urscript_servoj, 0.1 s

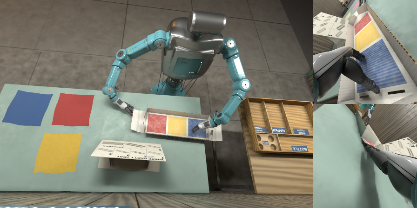R joints 10 56 -7 66 113 -63 -95, 428 -471 776, 20 13 -97, 55 81 22, 30, tips 56 104 74, 26 144 96, 4 153 102. L joints 74 29 -84 66 97 -50 -52, 568 128 819, 5 8 -100, -23 97 6, 96, tips 15 12 123, 21 -106 124, 4 -102 124. Torso joints 304. Base. Camera 960 -376 2076, -42 11 -90, 0 99 13
servoj([0.1730, 0.9827, -0.1221, 1.1493, 1.9665, -1.0928, -1.6564]) # right
rq_move(175) # right
set_thumb([0.056, 0.104, 0.074]) # right
set_index([0.026, 0.144, 0.096]) # right
set_middle([0.004, 0.153, 0.102]) # right
servoj([1.2853, 0.5044, -1.4716, 1.1483, 1.6912, -0.8658, -0.8999]) # left
rq_move(0) # left
set_thumb([0.015, 0.012, 0.123]) # left
set_index([0.021, -0.106, 0.124]) # left
set_middle([0.004, -0.102, 0.124]) # left
set_torso([0.304])
set_base([0.000, 0.000, 0.0000])

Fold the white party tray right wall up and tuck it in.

servoj([0.1786, 0.9846, -0.1238, 1.1489, 1.9659, -1.0964, -1.6520]) # right
set_index([0.027, 0.144, 0.096]) # right
set_middle([0.004, 0.154, 0.102]) # right
servoj([1.2848, 0.4698, -1.4976, 1.1010, 1.6739, -0.8888, -0.8935]) # left
set_thumb([0.016, 0.012, 0.123]) # left
set_middle([0.004, -0.111, 0.126]) # left
set_base([0.000, 0.000, -0.0002])
